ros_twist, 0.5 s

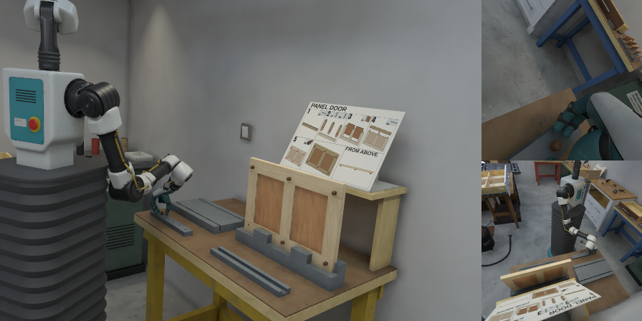R 463 -152 29, 17 0 -99, 1 100 0, 32, tips 15 23 125, 24 70 125, 6 70 126, -10 40 66, -21 39 59. Base. Camera -1019 -1048 607, 92 34 -19, 36 -93 8

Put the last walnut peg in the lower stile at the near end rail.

twist: {linear: {x: 0.000, y: 0.000, z: 0.000}, angular: {x: 0.00, y: 0.00, z: 0.00}}
gripper: {position: 0.009}
thumb: {thumb_x: 0.000, thumb_y: 0.019, thumb_z: 0.000}
index: {index_x: 0.000, index_y: -0.016, index_z: 0.000}
middle: {middle_x: 0.000, middle_y: -0.019, middle_z: 0.000}
ring: {ring_x: 0.000, ring_y: 0.000, ring_z: 0.000}
little: {little_x: 0.000, little_y: 0.000, little_z: 0.000}
cmd_vel: {linear: {x: 0.000, y: 0.000}, angular: {z: 0.000}}
